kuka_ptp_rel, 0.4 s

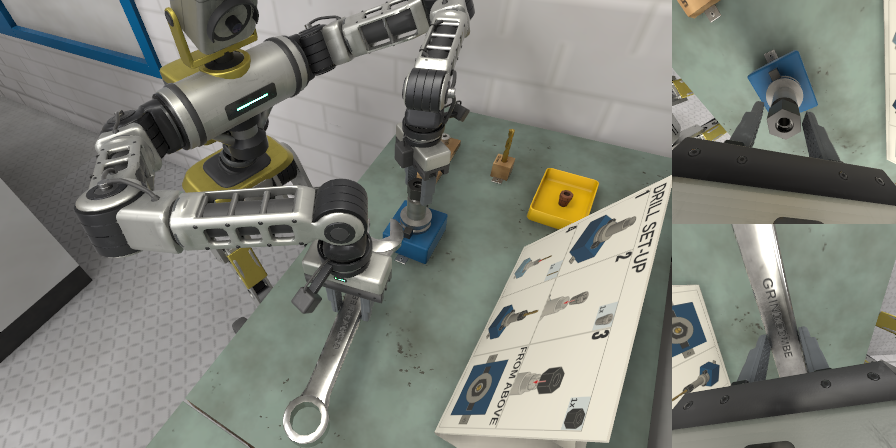R joints 106 24 -98 70 -76 93 -71, 536 -136 150, 0 -1 -100, -90 -45 0, 37. L joints 115 35 -106 100 110 -86 131, 436 132 147, -1 0 -100, 93 -36 -1, 51. Torso joints 354. Base. Camera 807 -340 713, -55 39 -74, 66 74 -9

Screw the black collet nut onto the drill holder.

R: PTP_REL {A1 0.01, A2 0.05, A3 0.01, A4 0.07, A5 0.00, A6 -0.01, A7 0.03}
R: GRIP(27.5)
L: PTP_REL {A1 0.56, A2 -0.12, A3 -0.63, A4 0.19, A5 0.25, A6 0.47, A7 13.19}
L: GRIP(26.6)
